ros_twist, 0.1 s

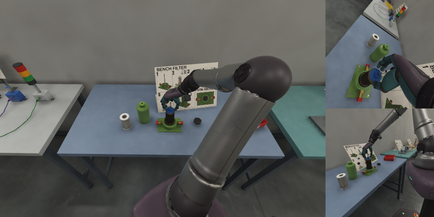R 476 -178 163, 0 0 -100, 68 73 0, 42, tips 15 19 124, 24 76 125, 6 75 125, -10 40 67, -21 39 60. Base. Camera 12 115 742, 60 -32 -73, -47 -88 0

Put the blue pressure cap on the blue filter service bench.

twist: {linear: {x: 0.000, y: 0.000, z: 0.000}, angular: {x: 0.00, y: 0.00, z: 0.00}}
gripper: {position: 0.042}
thumb: {thumb_x: 0.000, thumb_y: 0.000, thumb_z: 0.000}
index: {index_x: 0.000, index_y: 0.000, index_z: 0.000}
middle: {middle_x: 0.000, middle_y: 0.000, middle_z: 0.000}
ring: {ring_x: 0.000, ring_y: 0.000, ring_z: 0.000}
little: {little_x: 0.000, little_y: 0.000, little_z: 0.000}
cmd_vel: {linear: {x: 0.000, y: 0.000}, angular: {z: 0.00}}
